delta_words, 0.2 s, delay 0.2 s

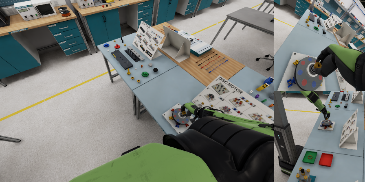R 354 735 301, -1 100 1, -20 -1 98, 19, tips 15 29 124, 24 63 125, 6 63 125, -10 43 56. Base. Head -22 56. Camera 856, 0 83 56, 100 0 0

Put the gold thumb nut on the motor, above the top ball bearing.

R down 2 tipaway 1 ccw 3 tipleft 1 close 15t501521493i498489496m500490496r500499500 B500500500 E499500
